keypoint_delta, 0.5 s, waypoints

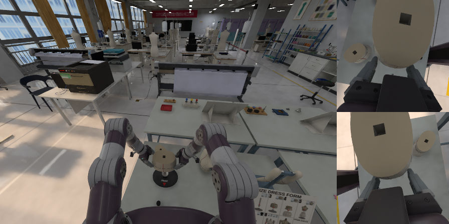R 58 791 421, -47 88 5, 10 -1 99, 79. L -115 791 438, 48 87 -3, -10 2 -100, 83. Base. Camera 1051, 0 62 79, 100 0 0

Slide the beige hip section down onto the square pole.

R495592500496497504494498495 L505593498504497504504498495 B500500500
